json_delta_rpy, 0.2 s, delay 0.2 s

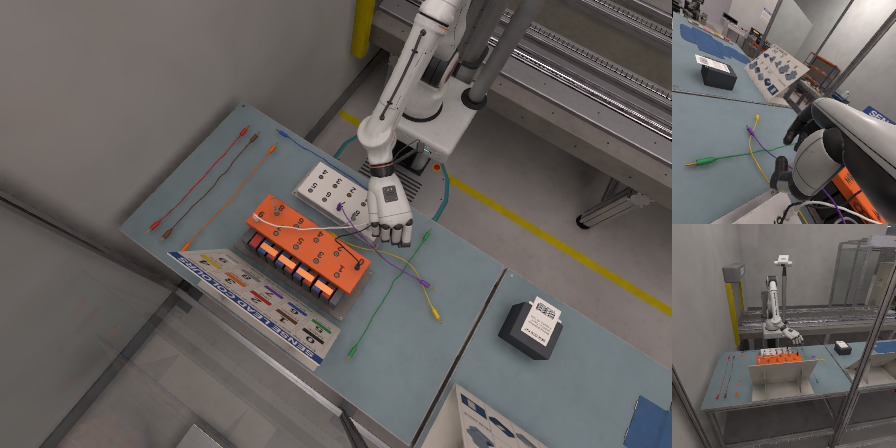R 534 174 117, 17 28 -94, 70 64 32, 12, tips 24 43 154, 24 91 157, 9 61 105, -14 57 94, -30 55 84. Base. Camera 942 165 1113, -32 -14 -94, -54 84 5

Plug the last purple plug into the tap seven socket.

{"arm": {"position": {"x": 5.6, "y": 24.4, "z": -7.6}, "rotation": {"roll": 4.9, "pitch": 7.2, "yaw": -8.8}}}
